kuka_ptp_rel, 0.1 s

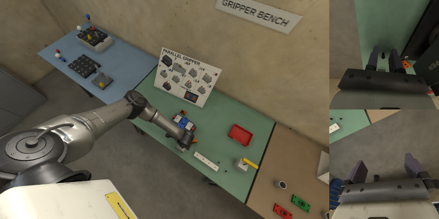R joints -32 104 7 120 88 -63 35, 368 -456 366, 0 0 -100, 0 -100 0, 94. L joints 47 21 -101 79 -130 61 -7, 399 84 27, 0 0 -100, 99 16 0, 28. Torso joints 630. Base. Head 45 64. Camera 204 44 898, 31 31 -90, 71 -71 0

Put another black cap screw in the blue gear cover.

R: PTP_REL {A1 0.05, A2 -0.04, A3 -0.05, A4 0.03, A5 -0.03, A6 -0.03, A7 0.01}
L: PTP_REL {A1 -0.13, A2 -0.08, A3 -0.03, A4 -0.22, A5 -0.06, A6 -0.15, A7 -0.04}
